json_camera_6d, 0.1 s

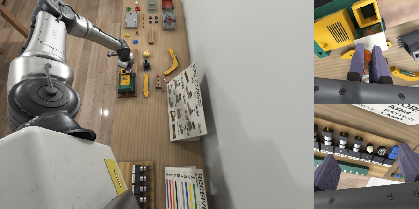R 30 555 565, -1 38 93, 50 80 -32, 94. L -189 -239 919, 0 36 93, 46 -83 32, 13. Base. Head 61 69. Camera 937, 0 -36 -93
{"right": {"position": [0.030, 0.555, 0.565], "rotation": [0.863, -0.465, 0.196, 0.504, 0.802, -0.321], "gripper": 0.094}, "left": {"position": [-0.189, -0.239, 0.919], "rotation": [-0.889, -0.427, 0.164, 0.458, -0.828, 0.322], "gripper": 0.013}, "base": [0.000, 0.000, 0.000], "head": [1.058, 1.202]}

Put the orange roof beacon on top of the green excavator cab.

{"right": {"position": [0.030, 0.555, 0.565], "rotation": [0.863, -0.466, 0.195, 0.505, 0.802, -0.320], "gripper": 0.094}, "left": {"position": [-0.190, -0.236, 0.924], "rotation": [-0.889, -0.428, 0.164, 0.458, -0.828, 0.323], "gripper": 0.006}, "base": [0.000, 0.000, 0.000], "head": [1.055, 1.201]}
